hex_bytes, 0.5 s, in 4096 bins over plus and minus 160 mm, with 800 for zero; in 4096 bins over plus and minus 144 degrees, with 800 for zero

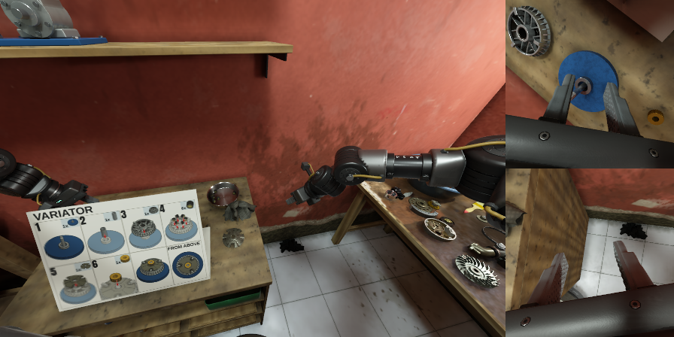R 171 520 453, -26 87 43, 86 0 52, 55. L -567 498 382, 34 91 23, -79 41 -46, 36. Base. Camera 623, 0 63 78, 100 0 0

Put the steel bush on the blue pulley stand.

8008008008008008007FE983DAA83075789A65AAD5800800800
